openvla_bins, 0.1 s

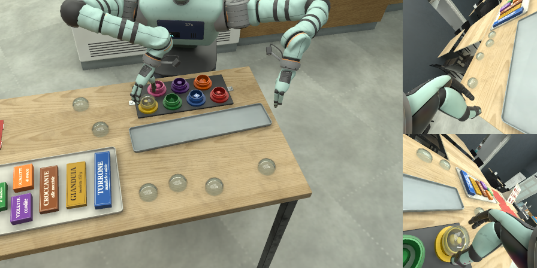R -198 -138 1372, -3 65 76, -65 56 -51, 68, tips 13 0 105, 18 81 106, 4 79 106. L 250 -107 1278, -4 65 76, 27 -72 64, 8, tips 13 -25 105, 13 -54 106, 5 -37 62. Base. Camera 1822, 3 -65 -76

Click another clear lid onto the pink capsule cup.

113 125 125 128 128 128 229 128 128 128 128 127 128 128 128 128 128 128 128 128 128 128 27 128 128 128 128 128 128 128 128 128 128 128 128
